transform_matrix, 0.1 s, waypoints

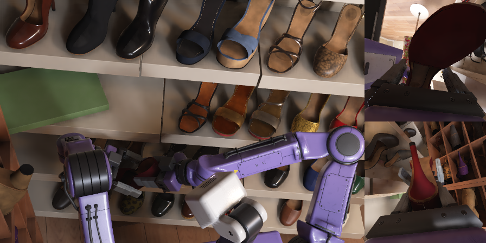R 400 102 301, 45 71 -55, -85 53 0, 56. L 416 110 241, -36 -85 -37, 93 -37 -4, 94. Camera -265 263 1479, 56 -21 -80, -21 -97 10
right matrix: -0.290 -0.846 0.447 0.400 -0.467 0.533 0.706 0.102 -0.835 -0.004 -0.550 0.301; gripper: 0.056
left matrix: 0.107 0.927 -0.361 0.416 0.360 -0.374 -0.854 0.110 -0.927 -0.038 -0.374 0.241; gripper: 0.094

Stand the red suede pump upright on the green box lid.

right matrix: -0.286 -0.850 0.442 0.400 -0.466 0.526 0.711 0.101 -0.837 -0.003 -0.547 0.302; gripper: 0.046
left matrix: 0.106 0.930 -0.352 0.420 0.366 -0.365 -0.856 0.129 -0.925 -0.038 -0.379 0.251
